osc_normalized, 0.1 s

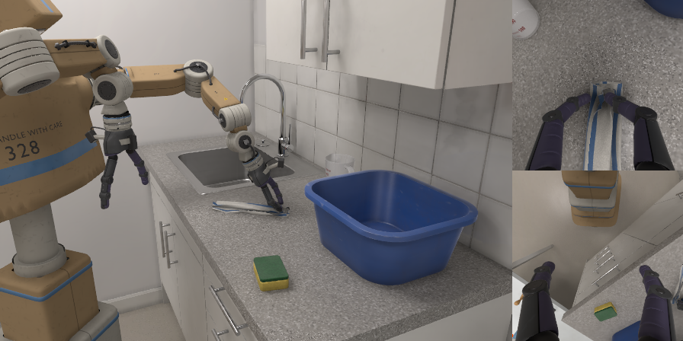R 282 38 198, 0 0 -100, 0 100 0, 126, tips 0 -74 146, 0 74 147. L 526 438 29, 44 23 -87, 21 -97 -15, 20, tips 0 19 146, 0 -18 147. Camera 892 -703 567, -34 88 -34, 93 36 -1

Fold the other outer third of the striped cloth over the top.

[0.000, 0.000, 0.000, 0.000, 0.000, 0.000, -1.00, 0.000, 0.000, 0.000, 0.000, 0.000, 0.000, 0.001, 0.000, -0.006, 0.000, 0.000, 0.000, 0.67, 0.000, 0.000, 0.000, 0.000, 0.000, 0.000]
